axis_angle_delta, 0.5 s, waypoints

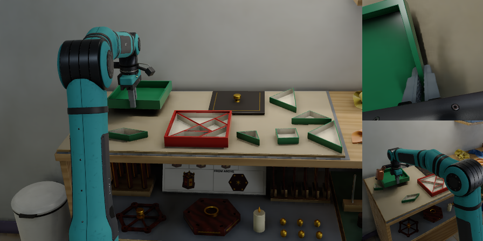R 753 288 858, -1 -1 -100, -97 -25 1, 7. Camera -607 -611 1556, 80 42 -43, 43 -90 -6

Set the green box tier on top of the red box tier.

position: -0.2 -0.2 3.8; rotation: 0.30 -0.96 0.00 1.4; gripper: 0.0
